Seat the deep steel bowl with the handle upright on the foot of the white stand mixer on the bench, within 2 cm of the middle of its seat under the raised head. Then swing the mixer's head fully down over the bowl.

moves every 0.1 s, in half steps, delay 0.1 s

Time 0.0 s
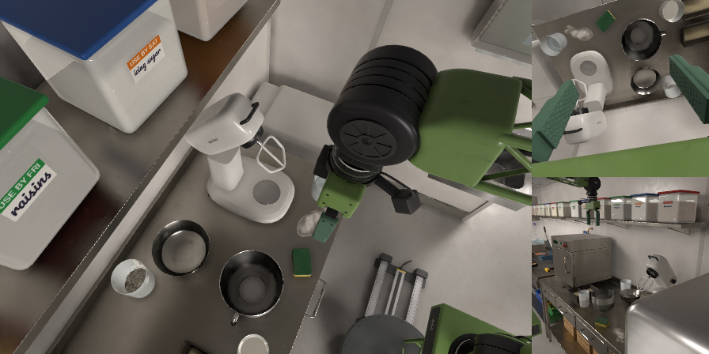C562 R530626303500600500458500409104e633554249

hold
B500496500
B500487500
B500474500
B500462500
B500453499
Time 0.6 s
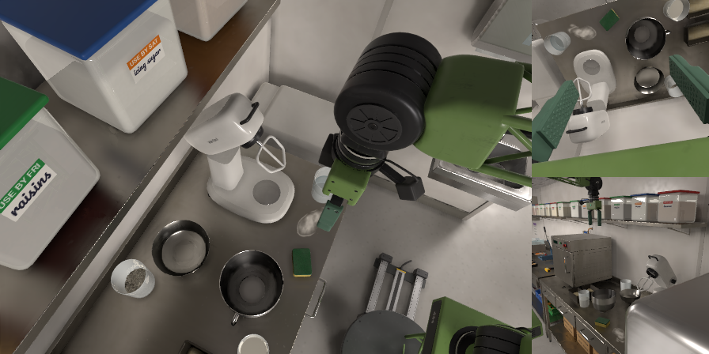C562 R533626309500600500458500409104e635554254

B500446499
B500442500
B500442500
B500445499
B500450499
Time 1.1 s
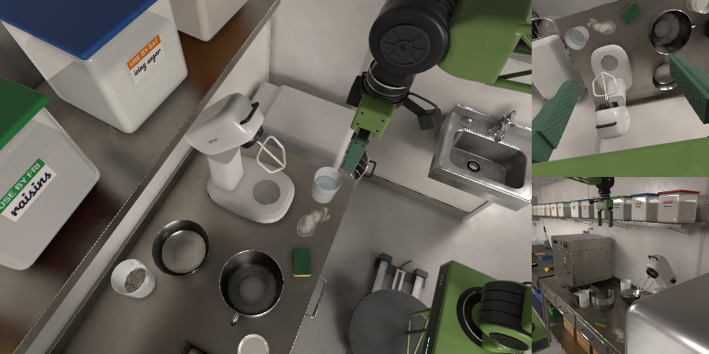C562 R547626337500600500458500409104e647554281

B500458500
B500469500
B500481500
hold
hold
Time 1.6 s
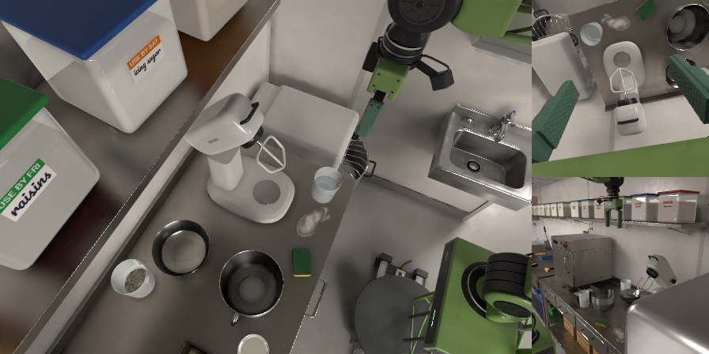C562 R554626354500600500457500410104e656554300

hold
hold
hold
hold
R499504498
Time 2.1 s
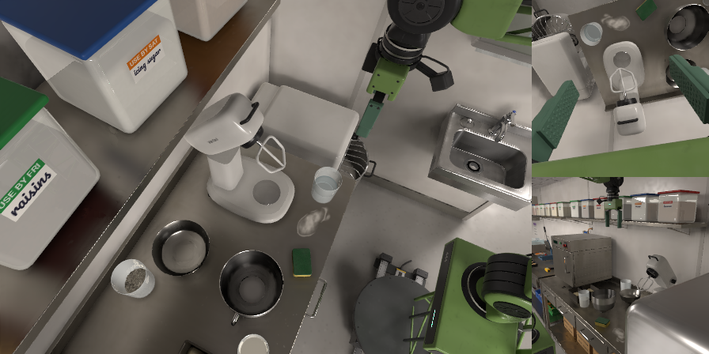C562 R554626353500600500457500410104e656554300

R494522494502498503500
R485546488503498505500
R477568479504498509500
R471584478505496511500
R472590476506494513500
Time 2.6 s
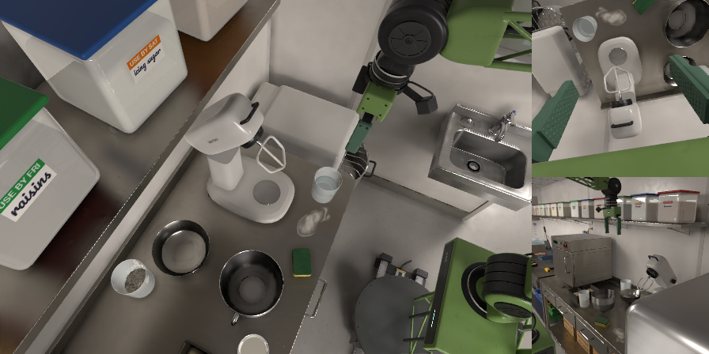C562 R550638350495600503459500409104e656554299

R468594473504496514500
R469594475504496514500
R469592475504496514500
R470592472504496514500
R470594472504494514500
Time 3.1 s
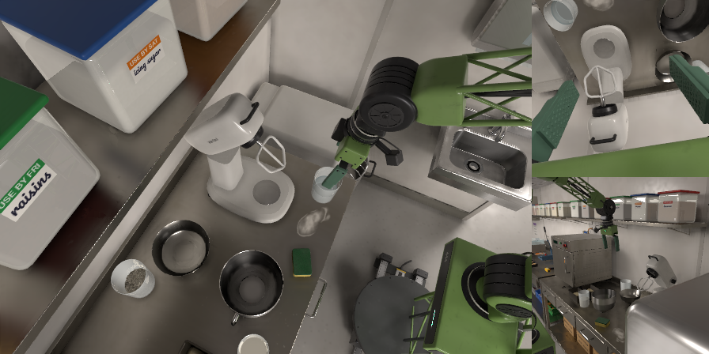C562 R542663343483598507463500407104e651554300

R469594475504494514500
R469592475504496514494
R470592472503496515500
R468592473503494515491
R471592474503494512500
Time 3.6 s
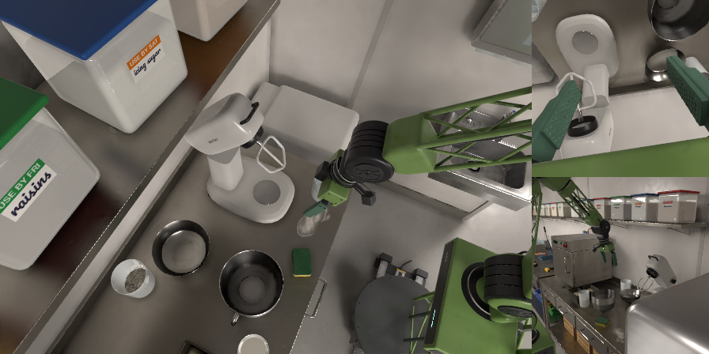C562 R533689336471595509467499406096e639556302

R470592472503496512496
R470594472503496515500
R470594472503494515497
R468592473502494513500
R468592473502494513497
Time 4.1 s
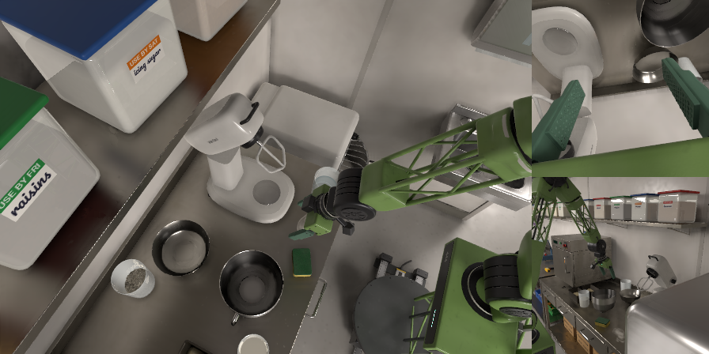C562 R525715329459590511472498404088e618562305

R470592472504494514500
R471592471504494514497
R471588474503496512500
R473580477503498512500
R480564480504498509500
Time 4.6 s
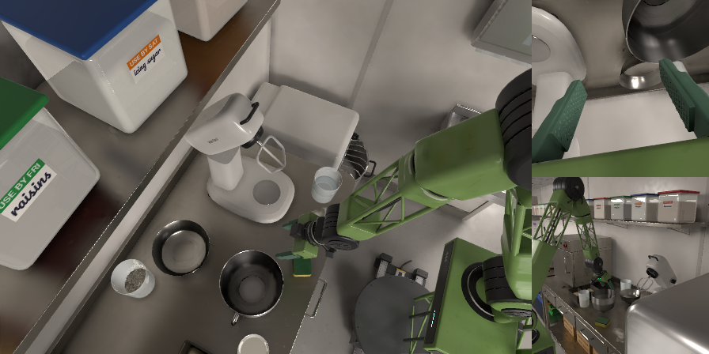C562 R516740322448585512476499403082e589575307

R486546486504498507500
R494524494
R499506498501500502497
hold
hold
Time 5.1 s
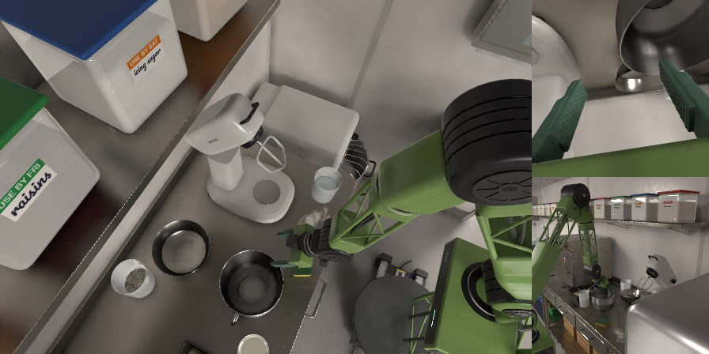C562 R514748319444582513477500403080e576584306

hold
hold
R482518505499500503497
R461536509501500504489
R441554513502500506500
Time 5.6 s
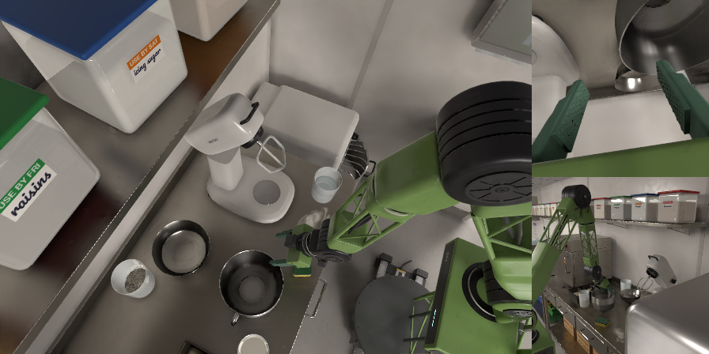C562 R511751320443581513477500403074e573585307

R437560513502500511494
R441562513501500509500
R454558511502500506496
R471552507
R479550504501500502497
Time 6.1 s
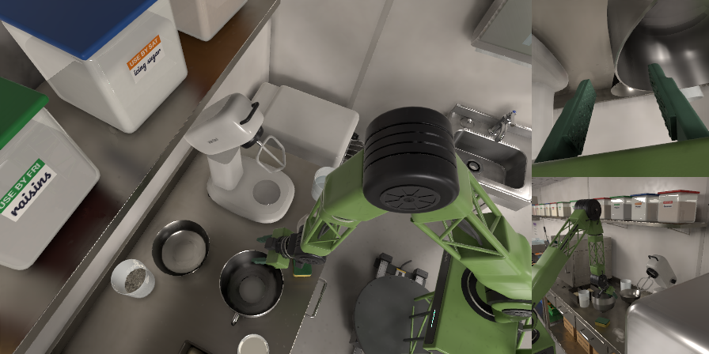C562 R497767323438577514477500403059e554602311

R483550504
R489542502
R496524501
R498506501499500503500
hold
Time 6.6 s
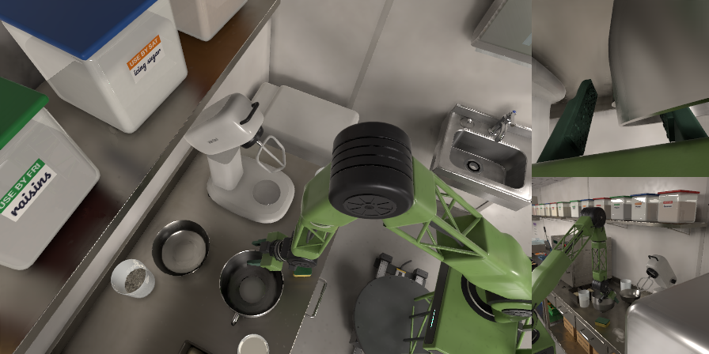C562 R493777324438577515477500403056e544613312

R500500500500500500460
R500500500500500500460
R502500499500500500460
R500500500500500500460
R500500500500500500464
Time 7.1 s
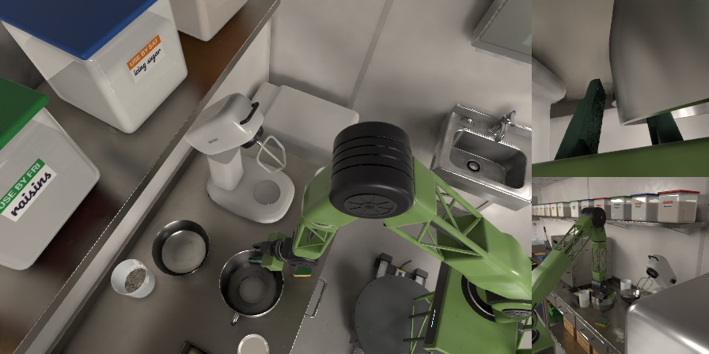C562 R493777324437577514477500403029e544613313

hold
hold
hold
hold
hold
R500478500497498499500
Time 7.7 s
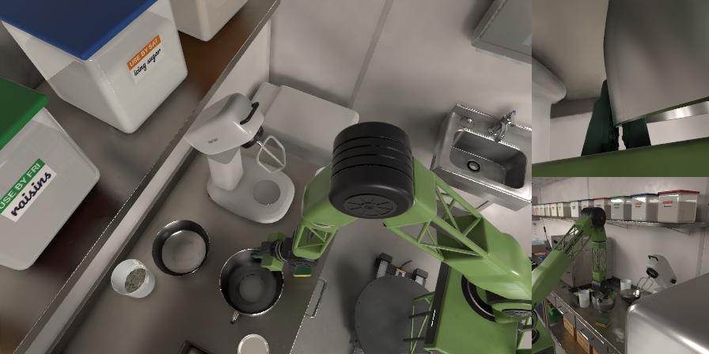C562 R493777324437577515477500403007e544613313

R500456500492498498500
R503436508488500501500
R504434517486500500500
R506444527
R505460526494500502500
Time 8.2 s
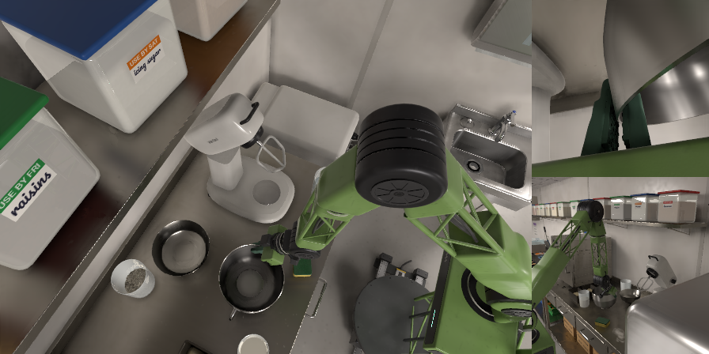C562 R494766326438578510478495403007e554603315

R501480516
hold
R502498499
R502498499494500502500
hold
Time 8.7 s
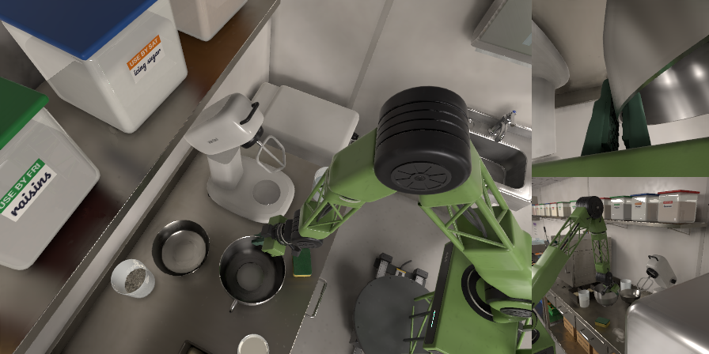C562 R494761329438578510478494403007e559599317

hold
hold
hold
R501496497
hold
hold
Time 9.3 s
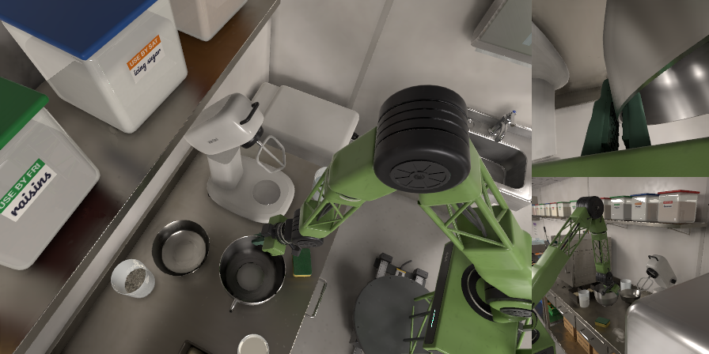C562 R494761330438578509478493403007e559599318

R501498497494500502500
hold
hold
R512496521496500498500
R521498546495500496500
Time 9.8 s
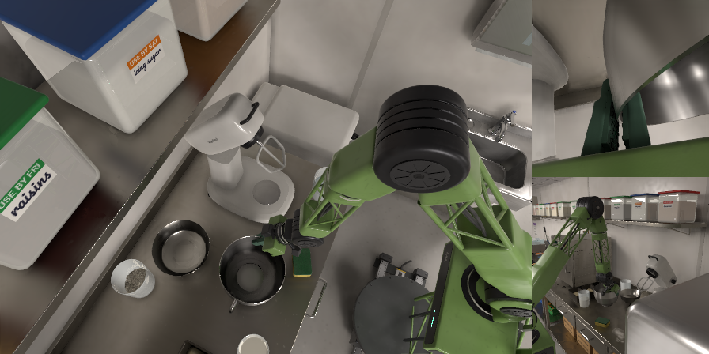C562 R494761329438578508478492403007e559599318

R529498569494502494500
R534500580494502494500
R539498587494502494500
R539498592495502496500
R538500593496502498500
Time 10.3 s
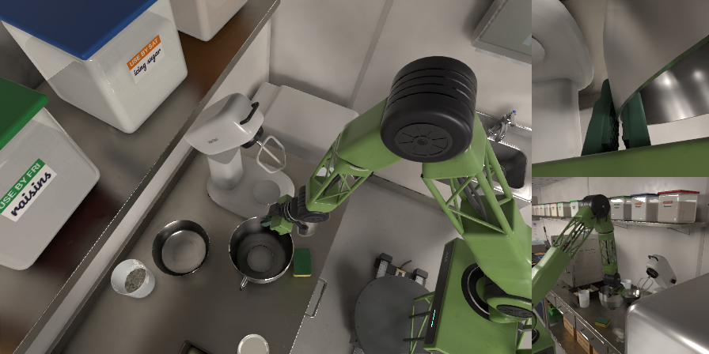C562 R502761348442581506477492403007e566597333

R536500591
R536500591
R536500591
R536502591
R536502591
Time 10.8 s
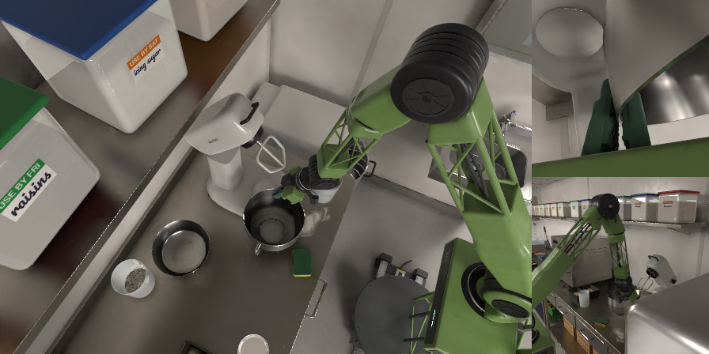C562 R512762374444582506477492403007e575598353

R530500593
R519500593
R496500584
R473500575
R457502565498504501500
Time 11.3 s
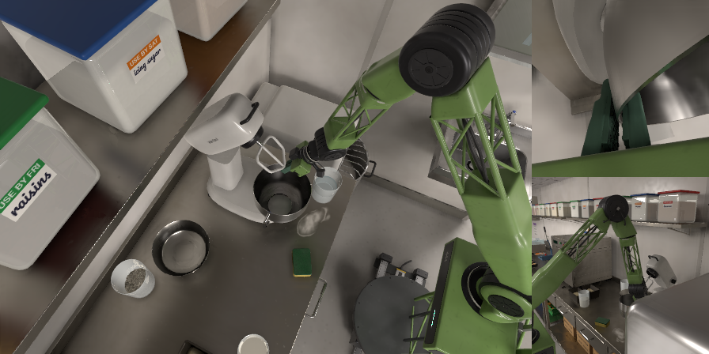C562 R518763399444582506477491403007e583601370

R453502555
R459504539
R472508526
R484516513
R492518503
